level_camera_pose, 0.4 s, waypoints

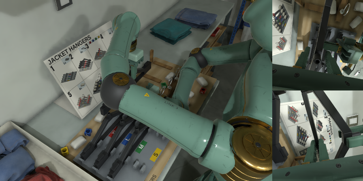R -27 645 685, -84 0 55, 0 -100 0, 8. L -35 570 690, 0 100 0, 84 0 -55, 41. Base. Camera 807, 0 69 72, 100 1 0
R493661421416500555500400500008 L491643422500600500584500445041 B500500500

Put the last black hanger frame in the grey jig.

R493661421416500555500400500000 L491643422500600500584500445001
